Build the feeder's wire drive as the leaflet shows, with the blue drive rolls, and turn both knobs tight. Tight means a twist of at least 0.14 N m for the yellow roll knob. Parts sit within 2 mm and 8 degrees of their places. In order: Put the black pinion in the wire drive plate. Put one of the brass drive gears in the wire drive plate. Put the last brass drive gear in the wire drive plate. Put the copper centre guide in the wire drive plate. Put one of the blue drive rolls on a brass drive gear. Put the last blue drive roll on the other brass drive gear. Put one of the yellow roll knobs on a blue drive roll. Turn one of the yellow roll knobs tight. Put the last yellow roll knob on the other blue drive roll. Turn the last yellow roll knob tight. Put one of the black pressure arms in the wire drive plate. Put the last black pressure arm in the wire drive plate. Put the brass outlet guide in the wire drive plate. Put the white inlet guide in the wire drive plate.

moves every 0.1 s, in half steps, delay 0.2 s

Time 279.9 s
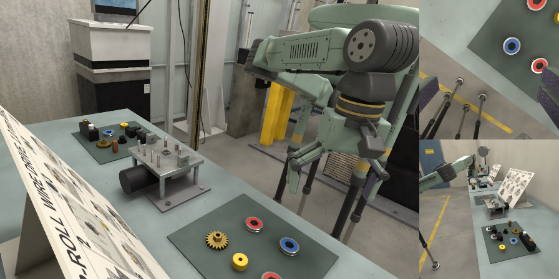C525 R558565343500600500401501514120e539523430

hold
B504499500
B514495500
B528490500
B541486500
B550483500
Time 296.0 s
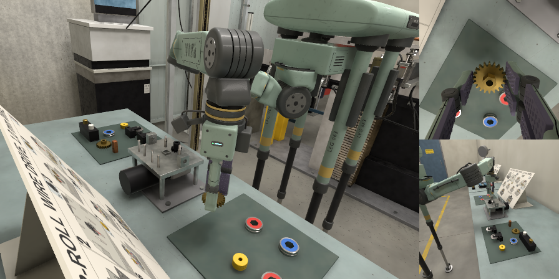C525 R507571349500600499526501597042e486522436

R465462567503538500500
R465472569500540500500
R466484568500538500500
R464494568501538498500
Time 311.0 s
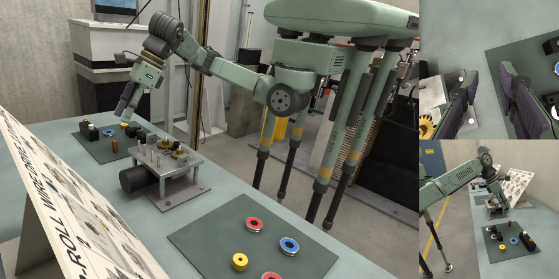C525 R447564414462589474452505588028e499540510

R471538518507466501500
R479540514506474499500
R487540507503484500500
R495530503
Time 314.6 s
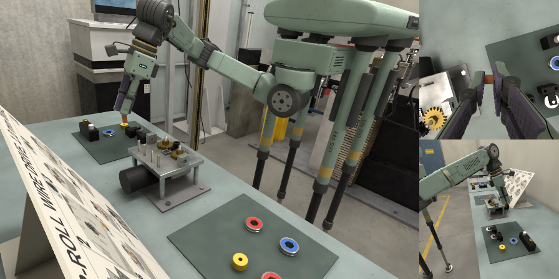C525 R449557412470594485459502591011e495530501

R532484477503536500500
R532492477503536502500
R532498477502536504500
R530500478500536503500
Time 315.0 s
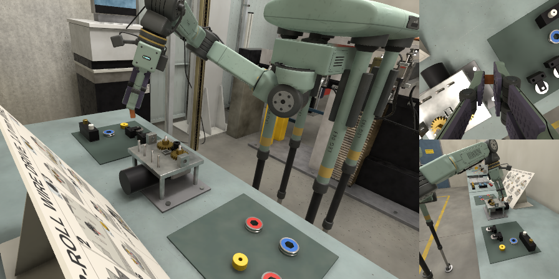C525 R455552406469595494486501599011e495520494

R532500477500536503500
R532500477502536504500
R532500477502536504500
R530500475502536504500
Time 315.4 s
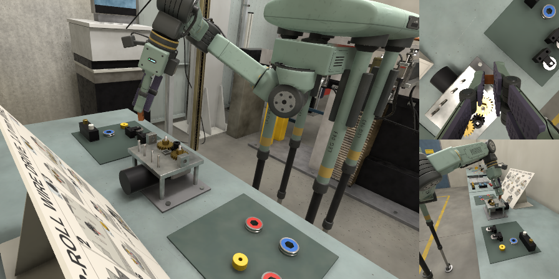C525 R462552401466594504513500599011e495513486

R530500475502536504500e497478452
R532502477502536504500e493488451
R532500477502536504500e487502449
R532500477502536504500e488504447
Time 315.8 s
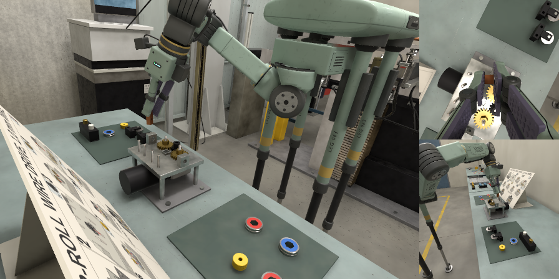C525 R469552396466593515540499592011e495507476

R532504477502536504500e494496449
R530506478502534504500
R525516482500526503500
R517534488502518501500
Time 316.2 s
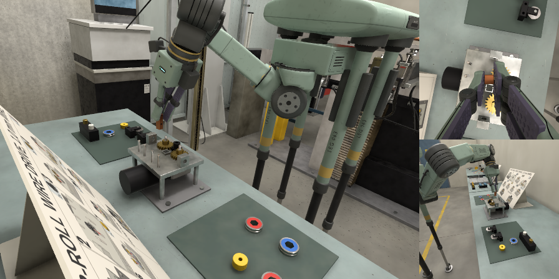C525 R476552391469591526563500577011e493506465

R507544495
R501544498500502500500
R500532500
R500518500
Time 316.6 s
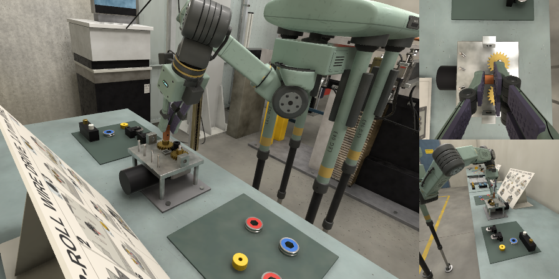C525 R480559388472591532574500568011e492507459

R500508500
hold
hold
hold
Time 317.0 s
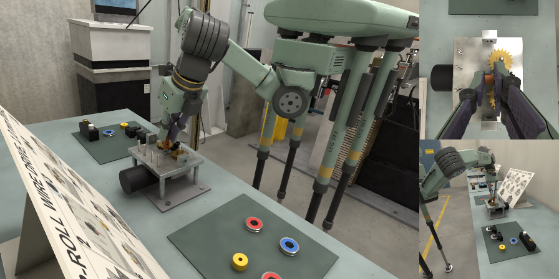C525 R480564388472591531574500567011e491508459

R501504498500502500500
R501510498
R500510500
R500508500
R500508500
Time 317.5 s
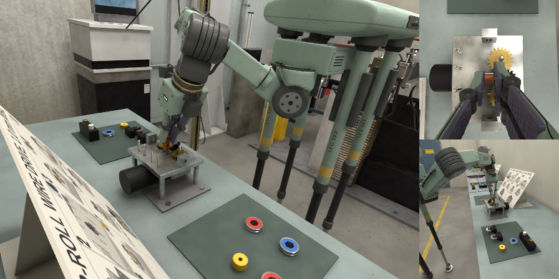C525 R480565388472591531574500567011e491509459

R500510500
hold
hold
hold
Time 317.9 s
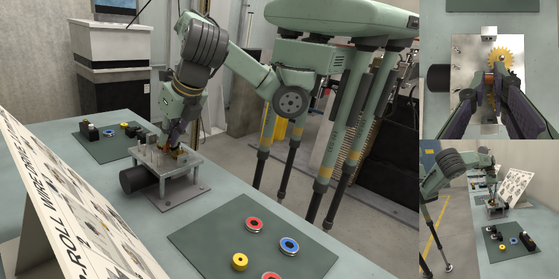C525 R480567388472591532574500567011e490509459

R500500500500500500510
R500500500500500500506
hold
hold
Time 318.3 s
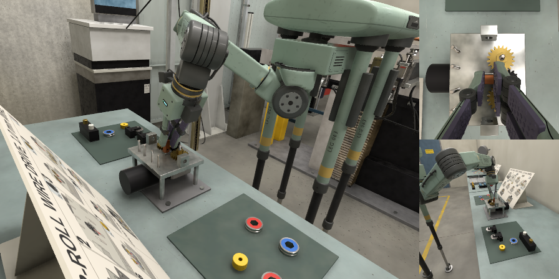C525 R480567388472591532574500567012e490510459

R500488500
R499466502
R488456511495494503500
R468464531488484506500
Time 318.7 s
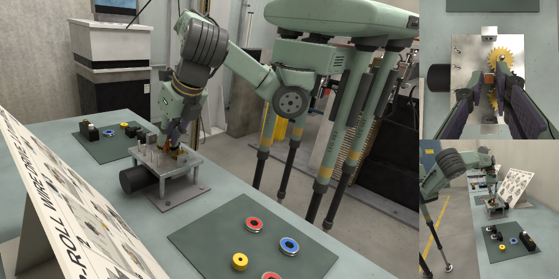C525 R480565388472591532574500567017e491509459

R454478545481476508534e506516595
R449492548480472509500
R449498549480472509500
R447498550480474509500
